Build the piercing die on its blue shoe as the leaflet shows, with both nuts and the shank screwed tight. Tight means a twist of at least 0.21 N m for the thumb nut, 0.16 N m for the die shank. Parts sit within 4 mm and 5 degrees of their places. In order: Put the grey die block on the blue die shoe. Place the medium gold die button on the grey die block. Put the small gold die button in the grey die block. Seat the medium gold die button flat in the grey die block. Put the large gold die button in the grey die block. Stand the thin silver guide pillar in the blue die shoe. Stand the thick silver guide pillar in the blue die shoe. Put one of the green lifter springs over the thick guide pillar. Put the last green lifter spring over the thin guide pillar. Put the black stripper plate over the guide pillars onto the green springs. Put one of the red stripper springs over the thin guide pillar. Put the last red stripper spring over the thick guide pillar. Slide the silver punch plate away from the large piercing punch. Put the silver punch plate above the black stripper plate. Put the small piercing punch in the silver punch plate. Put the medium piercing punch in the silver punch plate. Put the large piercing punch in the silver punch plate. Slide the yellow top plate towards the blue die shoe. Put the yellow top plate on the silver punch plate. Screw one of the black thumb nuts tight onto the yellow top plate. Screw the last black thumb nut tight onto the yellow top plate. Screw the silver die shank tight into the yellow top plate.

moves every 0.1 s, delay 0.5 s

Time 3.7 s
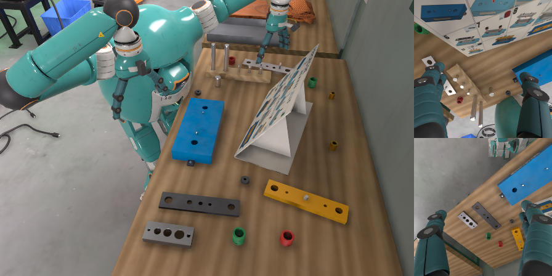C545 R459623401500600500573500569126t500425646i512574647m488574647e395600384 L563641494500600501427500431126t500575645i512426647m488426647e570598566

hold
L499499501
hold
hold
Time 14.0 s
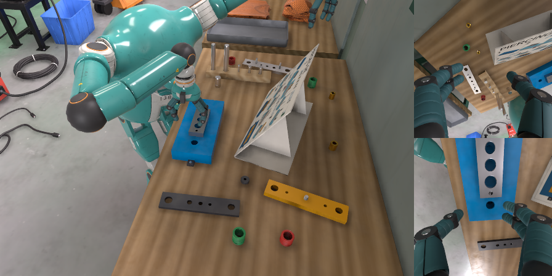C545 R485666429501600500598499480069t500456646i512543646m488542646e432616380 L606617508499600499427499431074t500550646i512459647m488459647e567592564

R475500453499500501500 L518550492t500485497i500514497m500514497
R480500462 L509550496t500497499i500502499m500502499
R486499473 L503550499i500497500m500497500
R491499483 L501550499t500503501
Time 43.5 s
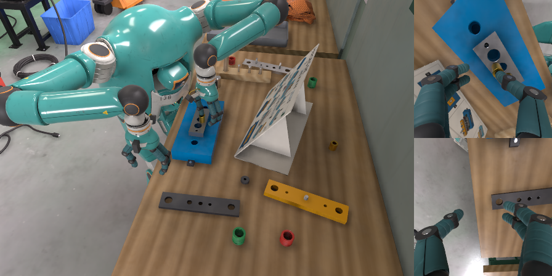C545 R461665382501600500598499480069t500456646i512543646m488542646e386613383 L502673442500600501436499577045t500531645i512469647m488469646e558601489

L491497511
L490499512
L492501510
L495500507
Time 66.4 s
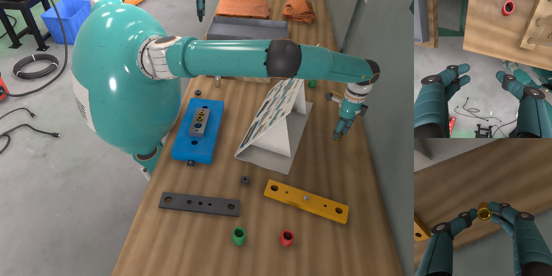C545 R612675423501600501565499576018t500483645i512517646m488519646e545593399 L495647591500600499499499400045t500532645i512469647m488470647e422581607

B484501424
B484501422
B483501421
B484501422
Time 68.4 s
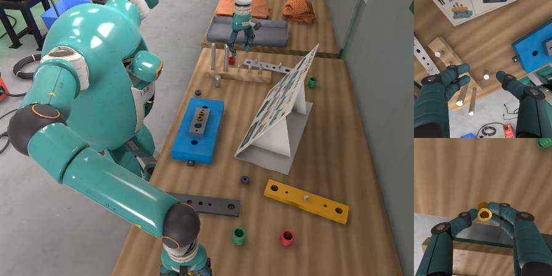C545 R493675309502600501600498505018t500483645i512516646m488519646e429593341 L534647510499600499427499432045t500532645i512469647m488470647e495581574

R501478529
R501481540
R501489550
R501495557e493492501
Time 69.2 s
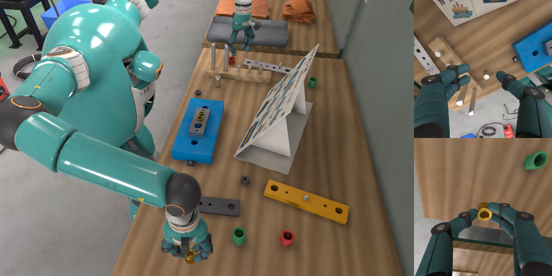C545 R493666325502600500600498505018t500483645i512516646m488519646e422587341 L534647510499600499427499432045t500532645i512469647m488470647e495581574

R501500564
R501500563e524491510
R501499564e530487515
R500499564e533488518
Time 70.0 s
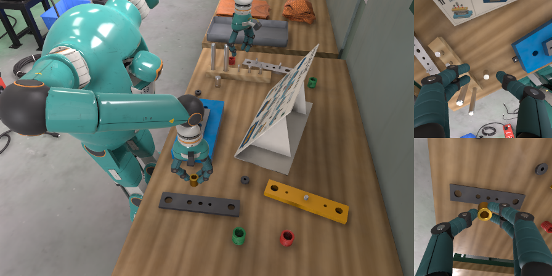C545 R493665376501600500600499506017t500483645i512516646m488519646e430582345 L534647510499600499427499432045t500532645i512469647m488470647e495581574

R500499561e538493538
R500500554e532494537
R500500547
R500504536
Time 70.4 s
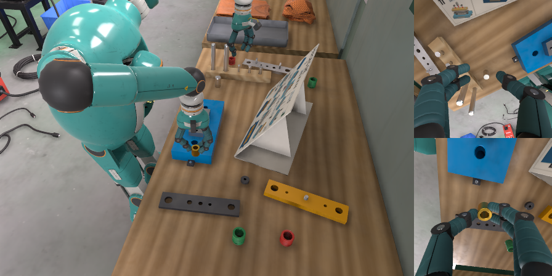C545 R493666407500600500600500505017t500483645i512516646m488519646e451575359 L534647510499600499427499432045t500532645i512469647m488470647e495581574

R500510526
R501512515
R500510507
R499506502
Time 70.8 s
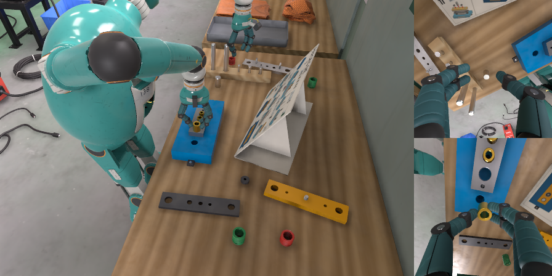C545 R493666429500600500600500505017t500483645i512516646m488519646e463573371 L534647510499600499427499432045t500532645i512469647m488470647e495581574

hold
hold
hold
R501505500501500499500
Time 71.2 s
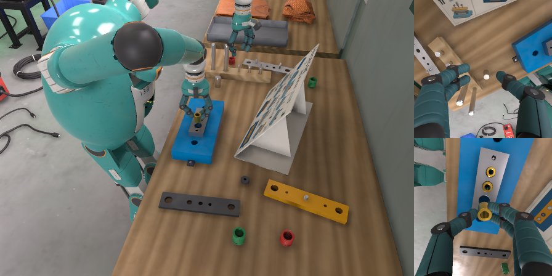C545 R493669442500600500600500505017t500483645i512516646m488519646e470574381 L534647510499600499427499432045t500532645i512469647m488470647e495581574

R501510500501500498500t500507498m500492497
R500512500
R500512500
R500512500e504504505
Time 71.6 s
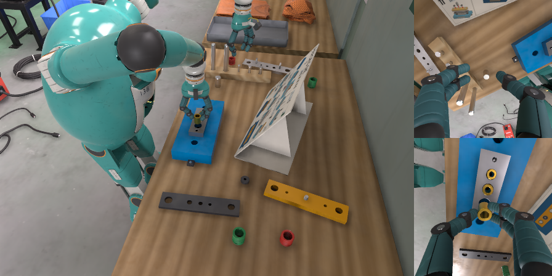C545 R493670442500600500600500505017t500483645i512516646m488519646e471575381 L534647510499600499427499432045t500532645i512469647m488470647e495581574

R500510500
R500505500
hold
R500500500
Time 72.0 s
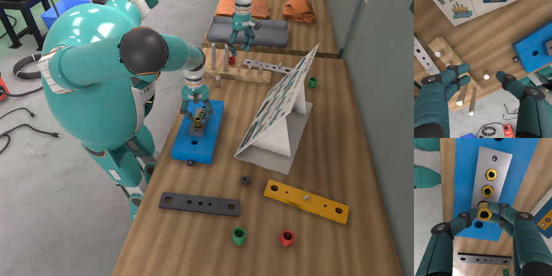C545 R493675442502600501600498505017t500483645i512516646m488518646e472577381 L534647510499600499427499432045t500532645i512469647m488470647e495581574

hold
Rt500506498i500496499m500495499
R500499500t500502500i500499500m500498500
R500498500t500499500i500501500m500501500
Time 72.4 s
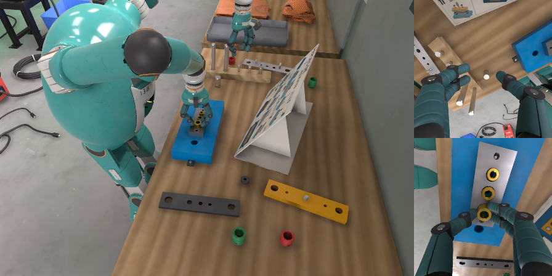C545 R493678442502600501600498505017t500482646i512516646m488518646e473579383 L534647510499600499427499432045t500532645i512469647m488470647e495581574

Rt500498500i500502500m500502500
Rt500497500i500503500m500503500
Rt500496500i500504500m500504500
Rt500493500i500508500m500506500
Rm500504500
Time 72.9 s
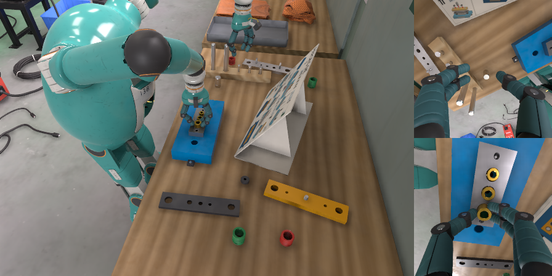C545 R493678442502600501600498505019t500481646i512516647m488519646e473579383 L534647510499600499427499432045t500532645i512469647m488470647e495581574

hold
hold
hold
hold
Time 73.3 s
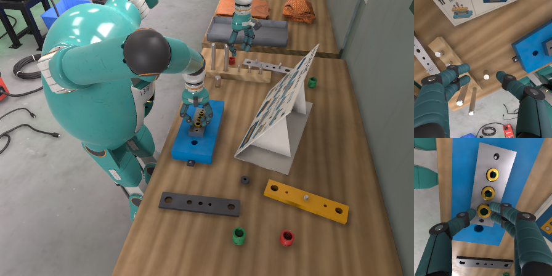C545 R493678442502600501600498505028t500477646i512520647m488523646e473579383 L534647510499600499427499432045t500532645i512469647m488470647e495581574

R500495500 L497500504t500501500i500499500m500499500
R500489500 L494500510
R499480497 L488500518
R498474493 L482500527
R496476484 L475499537
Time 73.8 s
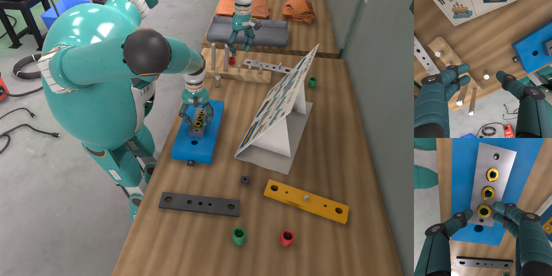C545 R493678442502600501600498505035t500473646i512525647m488525646e473579383 L534647510499600499427499432045t500532645i512469647m488470647e495581574

R493483474 L470500545
R490491462e473495469 L468500548
R488497453499500501500e468499464 L468500547501500501500
R486500448e463504462 L473501540
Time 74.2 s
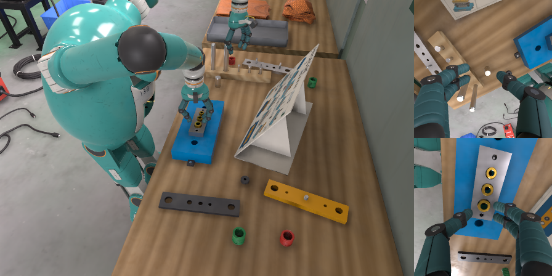C545 R493670441502600501600498505035t500473646i512525647m488525646e469575380 L529647518500600499427499432047t500533645i512469647m488469647e489581581

R486500448e459506464 L479501531
R487500455499500501500 L486505521
R491500464 L492507513
R494501476 L497506506
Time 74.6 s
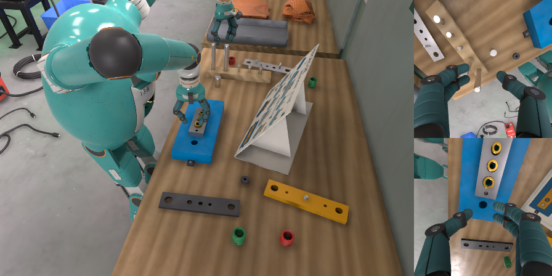C545 R489665426502600501600498505035t500473646i512525647m488525646e458573366 L515647538499600499427499432047t500533645i512469647m488469647e471584598

R497500486500500501500
R498500494
R499500498
R500500500
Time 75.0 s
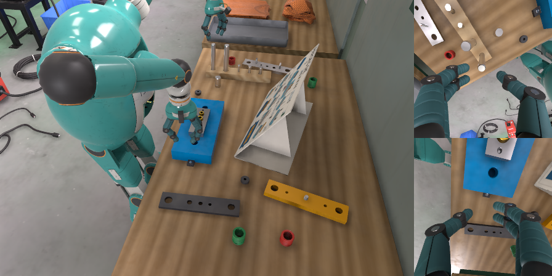C545 R484665408501600501600499505035t500473646i512525647m488525646e444575355 L509648547499600500427499432047t500533645i512469647m488469647e461586603

hold
hold
hold
L500504500t500495500i500505500m500505500
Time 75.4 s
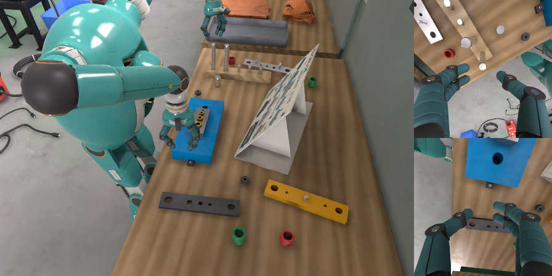C545 R482665402500600501600500505035t500473646i512525647m488525646e438577350 L508649548499600500427499432047t500533645i512469647m488469647e460586604

L499509500
L499516500i500505500m500505500
L499521500t500496500i500505500m500505500
L499523500t500496500i500505500m500505500
L500522500t500496500i500505500m500505500
L500517500t500496500i500505500m500505500
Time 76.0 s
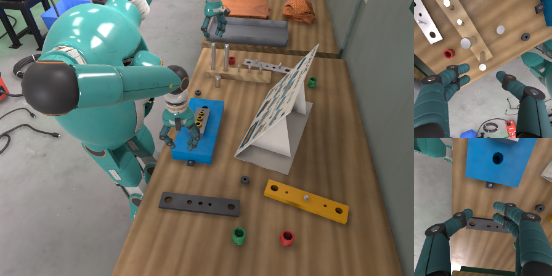C545 R483665402500600501600500505035t500473646i512525647m488525646e438576351 L508651548499600500427499432041t500530645i512472647m488472647e460587604

L500511500t500496500i500505500m500505500
L500506500t500496500i500505500m500505500
Lt500496500i500505500m500505500
Lt500496500i500505500m500505500
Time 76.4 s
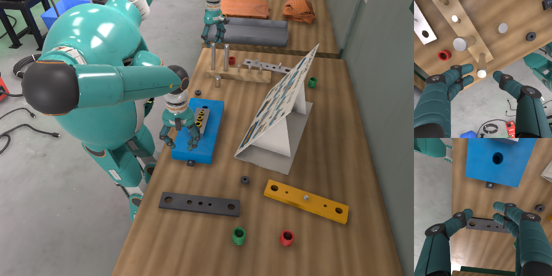C545 R483665402500600501600500505035t500473646i512525647m488525646e438577351 L508659548499600500427499432032t500526645i512476646m488477647e461588604

Lt500496500i500505500m500505500
Lt500496500i500505500m500505500
Lt500496500i500505500m500505500
Lt500501500i500505500m500501500
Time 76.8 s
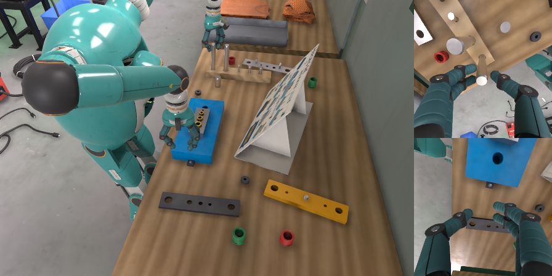C545 R483665402500600501600500505035t500473646i512525647m488525646e438576351 L508663548499600500427499432022t500521645i512482646m488482647e462588604

Lt500495498i500504498m500504498
Lt500489495i500508496m500508496
Lt500485494i500508496m500510496
Lt500489496i500507497m500507497
Lt500489496m500508497
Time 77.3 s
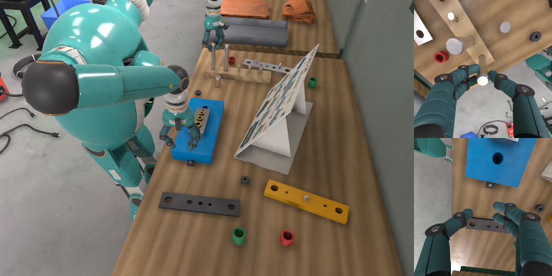C545 R483665402500600501600500505035t500473646i512525647m488525646e438576351 L508663548499600500427499432013t500518646i512488647m488487647e462588604

Li500508497
hold
Lt500488496
Lm500509497
L500499500t500488495i500509496
L500495500i500510496m500510496
L500490500t500488495
L500480500t500486493i500511495m500511495
L500472499m500512495
L499466495t500485493i500512495
L499466489
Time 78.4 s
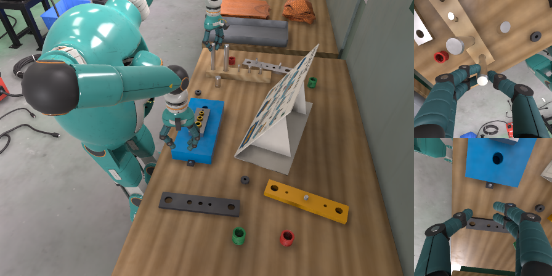C545 R483665402500600501600500505035t500473646i512525647m488525646e438577351 L508663548499600500427499432010t500515645i512488646m488488647e462588604

L498473480
L497482470e519491488
L496491460e527489482
L495496451e535487475
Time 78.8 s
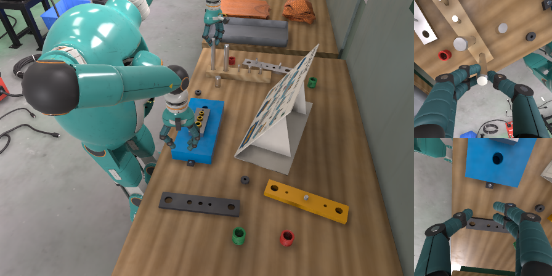C545 R483665402500600501600500505035t500473646i512525647m488525646e438576351 L508656548499600500427499432009t500515645i512488646m488489646e460587604

L493499444e539486469
L493499440499500500500e541486461
L493499438e540487456
L492500438e538488449
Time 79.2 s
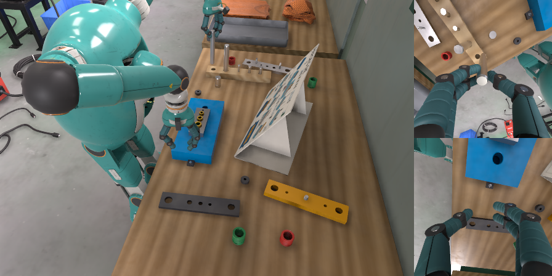C545 R483665402500600501600500505035t500473646i512525647m488525646e438576351 L507645540499600500427499432009t500515645i512488646m488489646e465584601

L492498439e532488446
L493499442e527491446
L494500448e521494451
L495500456e515496458
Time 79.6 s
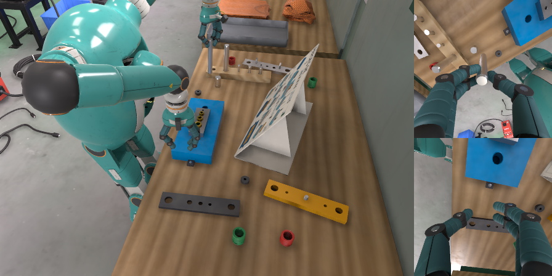C545 R483665402500600501600500505035t500473646i512525647m488525646e438577351 L504644514499600500427499432009t500515645i512488646m488489646e486577582

L496504467e511500467
L496508476e508502476
L498510486e505503486
L499510494e503504493
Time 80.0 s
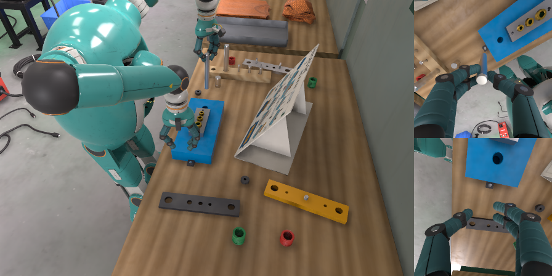C545 R483665402500600501600500505035t500473646i512525647m488525646e438576351 L501644491499600500427499432009t500515645i512488646m488489646e497574564

Le501502499
L500501500
hold
hold
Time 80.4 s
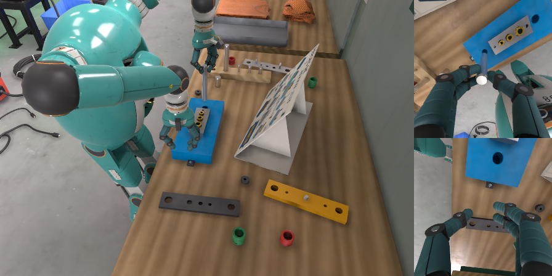C545 R483665402500600501600500505035t500473646i512525647m488525646e438577350 L499646475499600500427499432009t500515645i512488646m488489646e502573548

L500502500501500499500
L500506500502500498500
L500508500502500498500
L500509500
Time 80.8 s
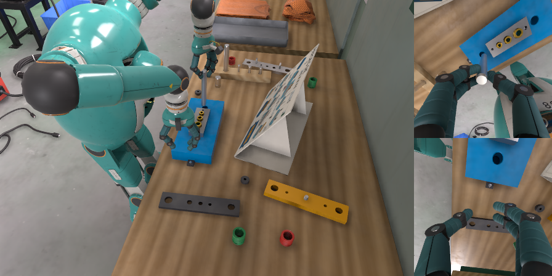C545 R483665402500600501600500505035t500473646i512525647m488525646e438577351 L499649473499600500427499432009t500515645i512488646m488489646e503575546

L500511500
L499514500
L499515500
L500515500
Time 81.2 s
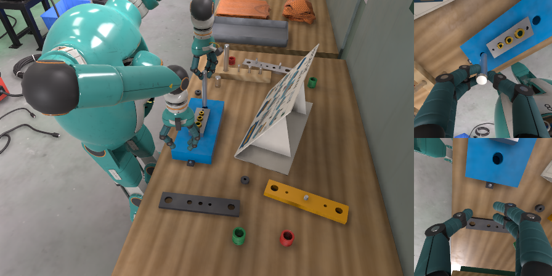C545 R483665402500600501600500505035t500473646i512525647m488525646e438577351 L499650473500600501427501432009t500515645i512488646m488489646e503575545

L500511500
L500508500e501501498
hold
hold
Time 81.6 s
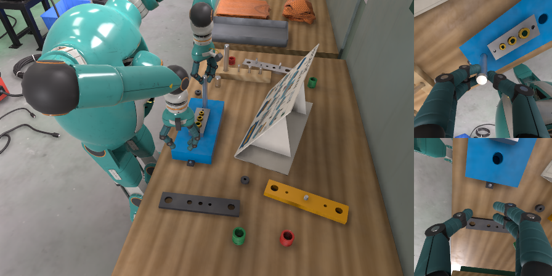C545 R483665402500600501600500505035t500473646i512525647m488525646e438577351 L499657473501600502427502432009t500515645i512488646m488489646e505578543

hold
hold
Lt500489496i500510496m500509497
L500498500t500496499i500503499m500503499
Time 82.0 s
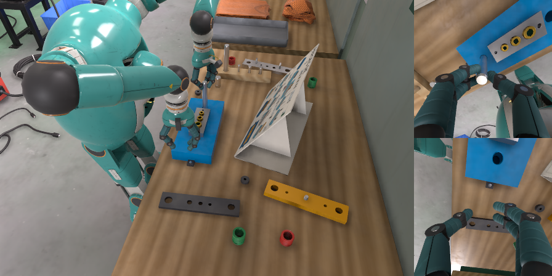C545 R483665402500600501600500505035t500473646i512525647m488525646e438577351 L499661473501600502427502432009t500515645i512488646m488489646e506579543

Lt500501500i500499500m500499500
Lt500502500i500498500m500498500
Lt500503500i500497500m500497500
Lt500504499i500496499m500496499
Lt500507500i500491500m500490500
Lt500505500m500492500
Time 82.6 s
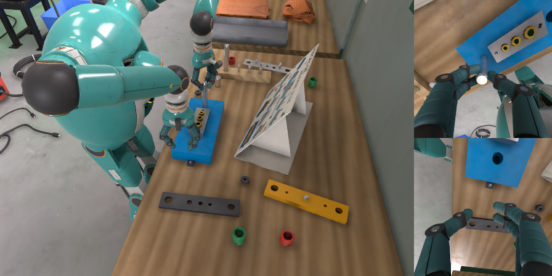C545 R483665402500600501600500505035t500473646i512525647m488525646e438577350 L499661473501600502427502432011t500516645i512488647m488488647e506579542

hold
Li500498500
hold
hold
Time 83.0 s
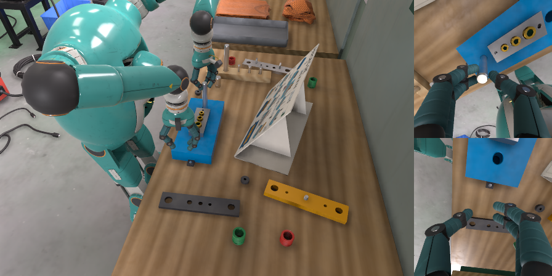C545 R483665402500600501600500505035t500473646i512525647m488525646e438577350 L499661473501600502427502432020t500520645i512483646m488483646e506579543

R499500496 L500495500t500507500i500493500m500493500
R497500490 L500490500t500511500i500489500m500489500
R494500481 L500482502
R492500473 L501476506
R489500463e463507485 L504476514
R486500454e457509486 L508483523
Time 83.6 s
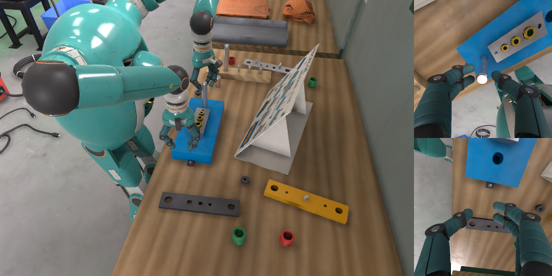C545 R483665402500600501600500505035t500473646i512525647m488525646e437577350 L499661473501600502427502432029t500524645i512478647m488478647e506579543

R485499448 L511490533
R484500445 L513497541
R484500447 L516500549500500501500e482506548
R485500451 L518500555e477507551
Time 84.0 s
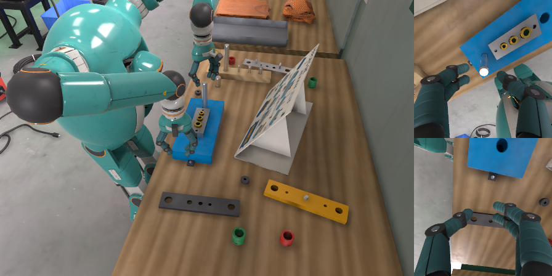C545 R480665393500600501600500505035t500473646i512525647m488525646e426580345 L500653475501600502427502432050t500534645i512467647m488467647e503575548

R488499460 L519499557e473508549
R490501468 L518501557500500501500e472511545
R494500478 L519499556e469509541
R496501487 L518502556e471510534
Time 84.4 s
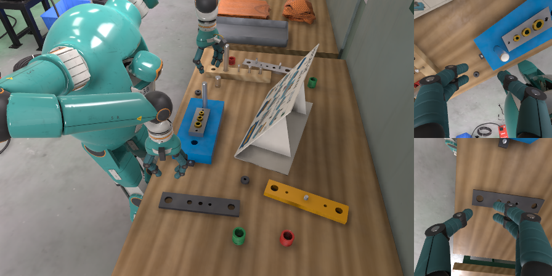C545 R473665370501600502600499505035t500473646i512525647m488525646e405586340 L505649491501600501427502432050t500534645i512467647m488467647e497576565

R499499494499500500500 L518499553500500500500
R500500499 L516500549
L514499541
L510500532
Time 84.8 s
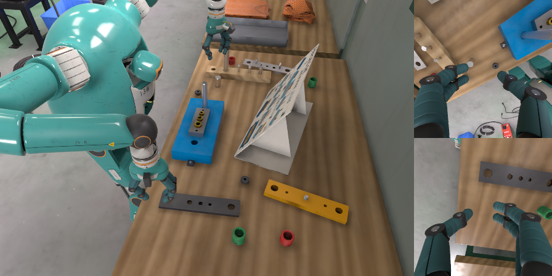C545 R468665354501600502600499506035t500473646i512525647m488525646e396590340 L513649515500600500427500432050t500534645i512467647m488467647e485580586

L507500521
L504500512
L502500506
hold
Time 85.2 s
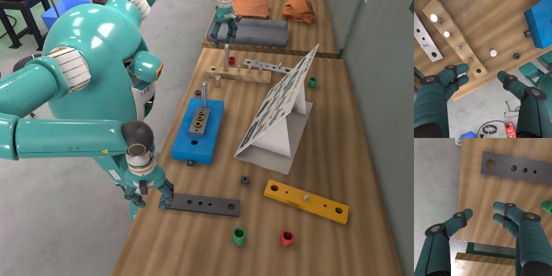C545 R468665352501600501600499506035t500473646i512525647m488525646e395590340 L520649537499600500427499432050t500534645i512467647m488467647e473584596

hold
hold
L500504499500500501500t500495500i500505500m500505500
L500509499
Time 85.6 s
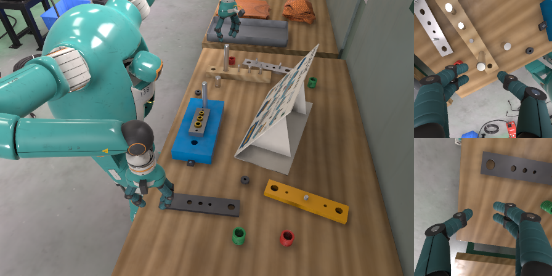C545 R468665352501600501600499506035t500473646i512525647m488525646e396590340 L523649546499600500427500432050t500534645i512467647m488467647e471585598

L500516499i500505500m500505500
L500521499t500495500i500505500m500505500
L500523500t500495500i500505500m500505500
L500522500i500505500m500505500
L500517500t500496500i500505500m500505500
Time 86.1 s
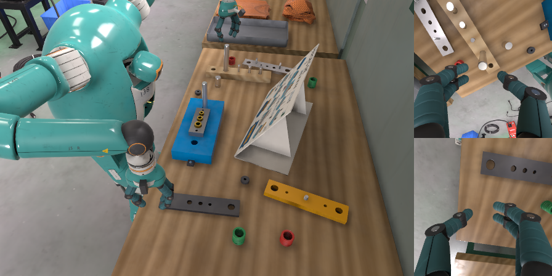C545 R468665352501600501600499506035t500473646i512525647m488525646e396590340 L523650546499600500427499432049t500534645i512467647m488467647e471585598

L500511500t500496500i500505500m500505500
L500506500t500496500i500505500m500505500
Lt500496500i500505500m500505500
Lt500496500i500505500m500505500
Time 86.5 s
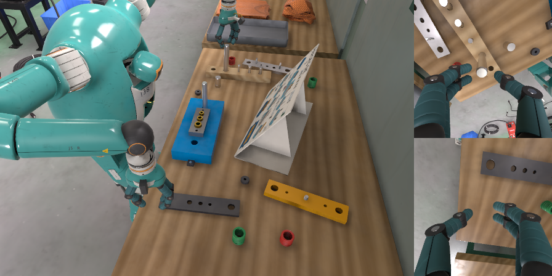C545 R468665352501600501600499506035t500473646i512525647m488525646e396590340 L523659546499600500427499432035t500527645i512474647m488474647e473588598

Lt500496500i500505500m500505500
Lt500496500i500505500m500505500
Lt500496500i500505500m500506500
Lt500501500i500505500m500501500
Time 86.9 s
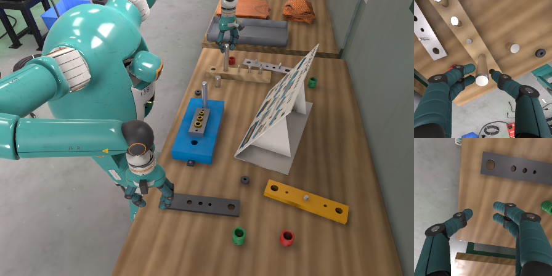C545 R468665352501600501600499506035t500473646i512525647m488525646e396590340 L523663546499600500427499432026t500523645i512479647m488479647e473588598

Lt500497499i500503499m500503499
Lt500491496i500506497m500508496
Lt500484494i500509496m500511496
Lt500488496i500507497m500509497
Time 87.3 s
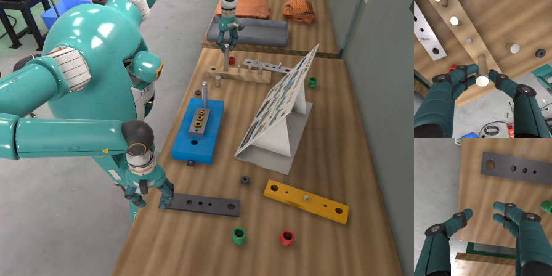C545 R468665352501600501600499506035t500473646i512525647m488525646e396590340 L523663545499600500427499432017t500518645i512485647m488484647e473588598

Li500507497
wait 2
L500496500i500508497
L500490500e498494499
L500480500t500488495m500510496
L500472499t500487494i500510496m500511495
L500465495t500485494i500511496m500513495
L501460490
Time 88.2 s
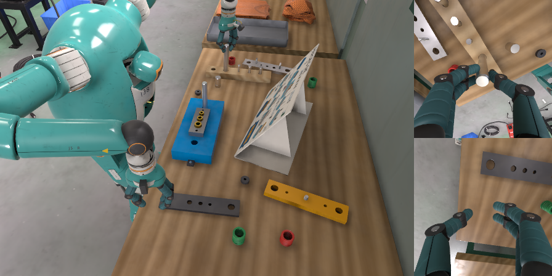C545 R468665352501600501600499506035t500473646i512525647m488525646e396590340 L523663546498600500427499432014t500517645i512487646m488485647e473588598

L501465481t500485494m500513495
L500474472
L500483463
L500490454e525489475
